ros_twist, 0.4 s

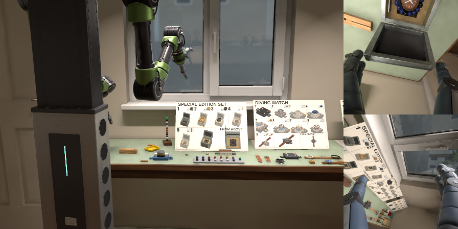R 563 -316 517, 91 -18 -36, 35 -7 93, 126, tips 0 -75 146, 12 74 147, -12 74 147. L 538 200 187, 23 7 -97, -35 94 -2, 126, tips 0 77 145, 12 -76 146, -12 -76 146. Base. Camera -1291 -650 656, 95 22 -21, 22 -98 -2

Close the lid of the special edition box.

right_twist: {linear: {x: 0.000, y: 0.000, z: 0.000}, angular: {x: 0.00, y: 0.00, z: 0.00}}
right_gripper: {position: 0.126}
right_thumb: {thumb_x: 0.000, thumb_y: 0.000, thumb_z: 0.000}
right_index: {index_x: 0.000, index_y: 0.000, index_z: 0.000}
right_middle: {middle_x: 0.000, middle_y: 0.000, middle_z: 0.000}
left_twist: {linear: {x: 0.000, y: 0.000, z: 0.000}, angular: {x: 0.00, y: 0.00, z: 0.00}}
left_gripper: {position: 0.110}
left_thumb: {thumb_x: 0.000, thumb_y: -0.034, thumb_z: 0.004}
left_index: {index_x: 0.000, index_y: 0.033, index_z: 0.002}
left_middle: {middle_x: 0.000, middle_y: 0.034, middle_z: 0.003}
cmd_vel: {linear: {x: 0.000, y: 0.000}, angular: {z: 0.000}}
